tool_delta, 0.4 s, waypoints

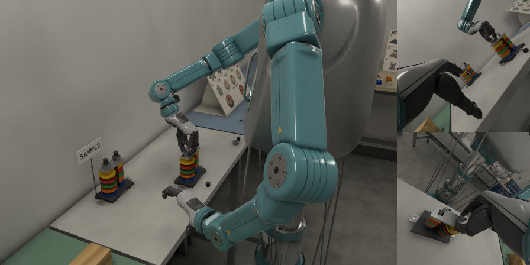R -39 585 1065, 0 100 0, 79 0 -61, 11, tips 14 29 124, 15 65 126, 6 45 63. L -57 627 783, -41 77 49, 49 64 -59, 96, tips 15 12 123, 21 -106 124, 4 -106 125. Base. Camera 710, 0 44 90, 100 0 0

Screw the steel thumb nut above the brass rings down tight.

R499501500500499568489t502511497i502486496m500500500 L499500500 B500500500
